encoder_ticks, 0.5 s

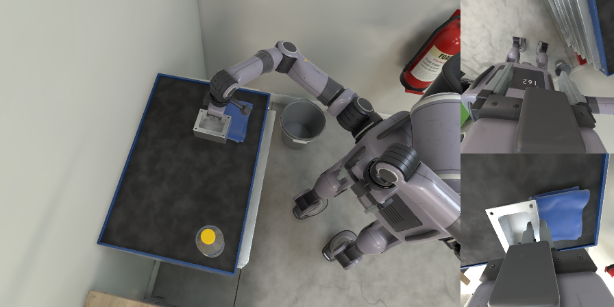R joints 116 76 -93 89 87 -108 59, 416 -519 118, 10 -13 -99, -74 -67 1, 14. L joints 151 -3 -98 71 -28 100 -105, 274 -56 293, 0 0 -100, 0 -100 0, 94. Torso joints 354. Camera 655 -55 1070, -20 -31 -93, -84 54 0
3364,2915,995,3062,3035,815,2715,14,3771,2010,931,2852,1727,3189,857,94,354

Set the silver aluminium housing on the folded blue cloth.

3377,3078,1011,3162,3014,791,2676,0,3772,2011,932,2853,1727,3189,857,94,354
